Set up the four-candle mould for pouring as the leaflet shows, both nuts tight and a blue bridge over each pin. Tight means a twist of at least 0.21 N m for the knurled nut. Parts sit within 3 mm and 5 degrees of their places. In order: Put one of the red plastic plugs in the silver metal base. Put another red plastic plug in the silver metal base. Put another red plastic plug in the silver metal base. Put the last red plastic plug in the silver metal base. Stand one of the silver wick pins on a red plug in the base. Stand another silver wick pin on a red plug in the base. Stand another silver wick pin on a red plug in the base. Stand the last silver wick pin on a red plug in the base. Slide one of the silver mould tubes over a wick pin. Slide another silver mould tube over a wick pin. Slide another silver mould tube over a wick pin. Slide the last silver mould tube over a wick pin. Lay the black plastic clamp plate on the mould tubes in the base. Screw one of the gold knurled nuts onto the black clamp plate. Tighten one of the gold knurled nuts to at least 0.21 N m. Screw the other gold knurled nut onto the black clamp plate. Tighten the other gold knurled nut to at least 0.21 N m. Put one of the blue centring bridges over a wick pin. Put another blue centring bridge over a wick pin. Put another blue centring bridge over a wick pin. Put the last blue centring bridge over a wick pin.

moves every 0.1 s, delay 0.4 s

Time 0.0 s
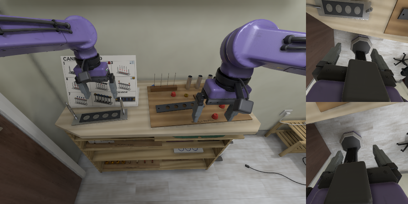C544 R545579314499600501600501503094e608525258 L451582343499600500600501503094e423513266 E498544

hold
B501500504
B504500515
B509500531
L498501501 B514501546
R497500503 B517501558
L497501501 B519501566
B521501571
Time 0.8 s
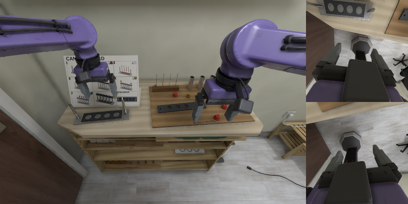C544 R545579314499600501600501503094e608525259 L451582343499600500600501503094e422513267 E498544

R499500499 B521501574
L499500499 B521501573
L499500500 B519501567
B517501558
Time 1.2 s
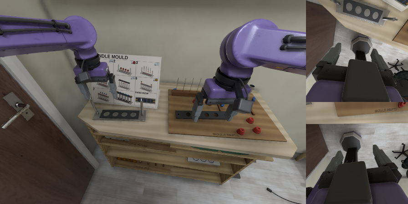C544 R545579314499600501600501503094e608524258 L450582343499600500600501503094e423513266 E498544

B514501547
R501499498 B510501533
L502499499 B505500516
R503499498 L503499499
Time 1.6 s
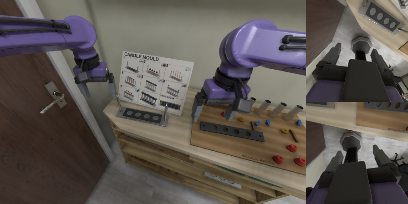C544 R545579314500600501600500503094e608524258 L450582343499600500600501503094e423513265 E498544

hold
R502500498
hold
hold
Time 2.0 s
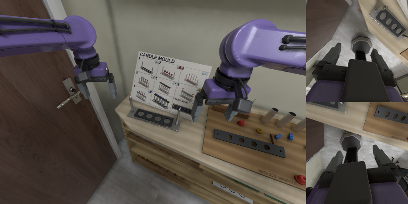C544 R545579314500600501600500503094e608524258 L450582343499600500600501503094e423513266 E498544

hold
hold
hold
E490500
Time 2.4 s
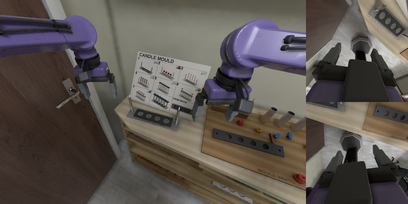C544 R545579314499600501600501503094e608525258 L451582343499600500600501503094e423513266 E498544

E465499
E432499
E405498
E395498
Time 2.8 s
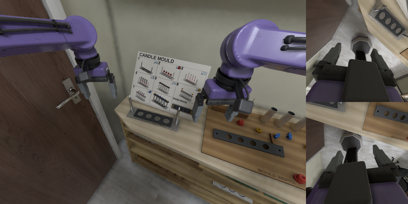C544 R545579314499600501600501504094e608525259 L450582343499600500600501504094e423513265 E498544

E406498
E435499
hold
hold
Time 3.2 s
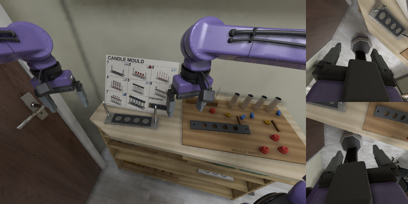C544 R515579324499600501593501536094e593525292 L416582320499600500593501536094e415513238 E479544

hold
hold
hold
hold
